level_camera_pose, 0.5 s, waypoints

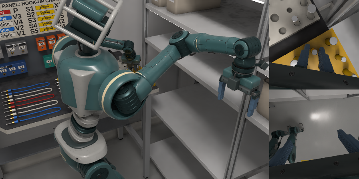R 336 570 796, 0 100 0, 59 0 -81, 110. L -17 877 1620, 12 90 41, 96 0 -28, 23. Base. Camera 936, 0 54 84, 100 1 0
R584643449500600500559500419110 L496719655512590541596500472023 B500500500

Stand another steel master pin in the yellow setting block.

L496713656
